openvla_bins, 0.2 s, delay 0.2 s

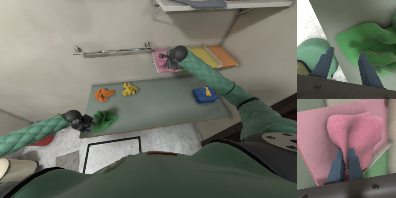R 146 -275 745, -11 -15 98, -11 -98 -16, 9. L -442 218 768, 4 53 85, 39 -79 47, 46. Base. Head -9 54. Camera 1602, 0 -58 -82

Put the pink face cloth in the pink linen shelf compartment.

128 129 125 127 128 128 143 128 128 128 128 128 128 107 128 128 128 128 128
